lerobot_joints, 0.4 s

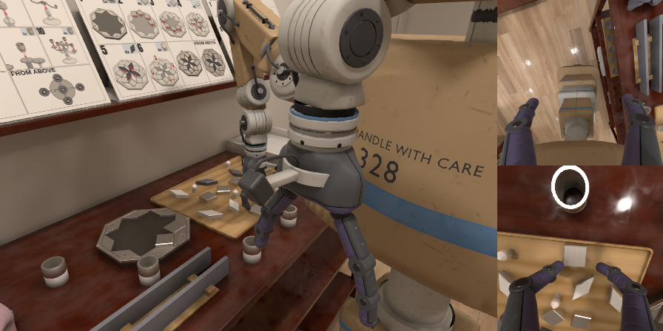R joints 21 122 -119 140 7 -20 55, -32 -476 807, 0 0 -100, 95 31 0, 50, tips 0 -34 146, 0 33 146. L joints 124 -15 -89 87 -84 32 -76, 283 -32 1032, 0 0 -100, 0 -100 0, 126, tips 0 75 146, 0 -74 147. Torso joints 469. Base. Camera 513 140 1276, -59 -70 -40, -77 64 1
{"right_j1.pos": 20.5, "right_j2.pos": 122.3, "right_j3.pos": -119.2, "right_j4.pos": 140.4, "right_j5.pos": 6.7, "right_j6.pos": -20.1, "right_j7.pos": 54.7, "right_grip.pos": 39, "right_thumb_x.pos": 0.0, "right_thumb_y.pos": -33.6, "right_thumb_z.pos": 146.0, "right_index_x.pos": 0.0, "right_index_y.pos": 32.6, "right_index_z.pos": 146.1, "left_j1.pos": 124.4, "left_j2.pos": -14.5, "left_j3.pos": -88.8, "left_j4.pos": 87.0, "left_j5.pos": -83.8, "left_j6.pos": 31.9, "left_j7.pos": -76.3, "left_grip.pos": 100, "left_thumb_x.pos": 0.0, "left_thumb_y.pos": 74.6, "left_thumb_z.pos": 146.0, "left_index_x.pos": 0.0, "left_index_y.pos": -74.1, "left_index_z.pos": 146.5, "t1.pos": 469.1, "forward.pos": 0.0, "left.pos": 0.0, "turn_left.pos": 0.0}

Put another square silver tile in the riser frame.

{"right_j1.pos": 23.1, "right_j2.pos": 118.6, "right_j3.pos": -125.4, "right_j4.pos": 138.4, "right_j5.pos": 10.9, "right_j6.pos": -21.5, "right_j7.pos": 53.4, "right_grip.pos": 40, "right_thumb_x.pos": 0.0, "right_thumb_y.pos": -32.9, "right_thumb_z.pos": 146.0, "right_index_x.pos": 0.0, "right_index_y.pos": 32.2, "right_index_z.pos": 146.2, "left_j1.pos": 124.4, "left_j2.pos": -14.6, "left_j3.pos": -88.9, "left_j4.pos": 87.0, "left_j5.pos": -83.8, "left_j6.pos": 31.9, "left_j7.pos": -76.4, "left_grip.pos": 100, "left_thumb_x.pos": 0.0, "left_thumb_y.pos": 74.6, "left_thumb_z.pos": 146.0, "left_index_x.pos": 0.0, "left_index_y.pos": -74.1, "left_index_z.pos": 146.5, "t1.pos": 469.1, "forward.pos": 0.0, "left.pos": 0.0, "turn_left.pos": 0.0}
